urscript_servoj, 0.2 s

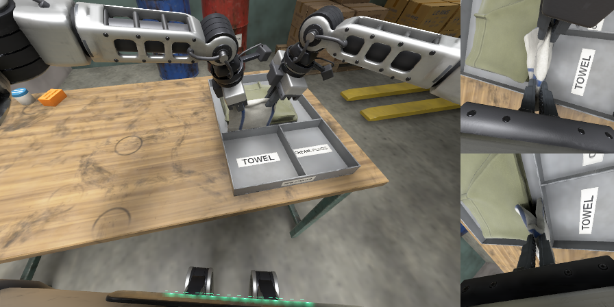R joints 88 32 -86 84 -95 71 127, 559 -89 160, 26 27 -93, -92 -23 -33, 8. L joints 99 19 -102 89 -99 62 -4, 535 -2 159, 38 -21 -90, -92 -23 -33, 8. Torso joints 395. Base. Head 3 52. Camera 115 4 462, 62 3 -78, 5 -100 0
servoj([1.5337, 0.5522, -1.5006, 1.4741, -1.6566, 1.2349, 2.2220]) # right
rq_move(237) # right
servoj([1.7232, 0.3325, -1.7787, 1.5566, -1.7359, 1.0800, -0.0785]) # left
rq_move(236) # left
set_torso([0.395])
set_base([0.000, 0.000, 0.0000])
set_head([0.0505, 0.8994])

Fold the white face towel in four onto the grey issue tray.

servoj([1.5251, 0.6032, -1.5053, 1.5708, -1.6810, 1.2238, 2.2659]) # right
rq_move(243) # right
servoj([1.7293, 0.3372, -1.7883, 1.6228, -1.7715, 1.0873, -0.0074]) # left
rq_move(246) # left
set_base([0.000, 0.000, 0.0002])
set_head([0.0480, 0.8991])
